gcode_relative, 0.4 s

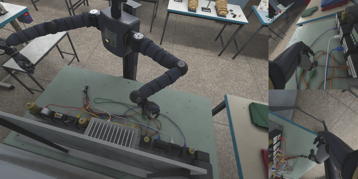R 656 -242 154, -24 91 -34, 9 -33 -94, 10, tips 18 29 107, 18 65 108, 6 43 74, -10 41 66, -22 40 59. L 335 591 86, 16 24 -96, 80 -60 -1, 11, tips 15 -28 123, 16 -64 125, 6 -43 74, -10 -40 66, -21 -39 59. Base. Camera 684 677 862, -46 -34 -82, -65 76 5

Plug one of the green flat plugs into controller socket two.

T2 G91 G1 X-0.1 Y-22.6 Z-4.8 A0.4 B-0.4 C13.2 S17.1
